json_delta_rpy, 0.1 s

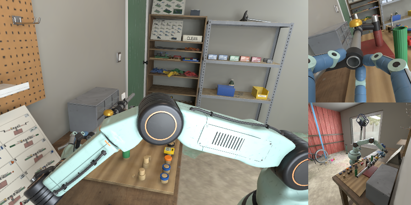R 593 -87 1019, 2 -100 2, -70 -2 -71, 22, tips 0 -32 145, 10 7 144, -10 8 144. Base. Camera 262 506 1410, 16 -93 -34, -98 -18 5

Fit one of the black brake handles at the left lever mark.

{"arm": {"position": {"x": -0.5, "y": -3.9, "z": 0.7}, "rotation": {"roll": 4.0, "pitch": 0.2, "yaw": 2.4}, "grip": 0.05, "thumb": {"thumb_x": 0.0, "thumb_y": -2.0, "thumb_z": 1.0}, "index": {"index_x": 0.6, "index_y": 1.1, "index_z": 0.4}, "middle": {"middle_x": -1.2, "middle_y": 1.1, "middle_z": 1.3}}}
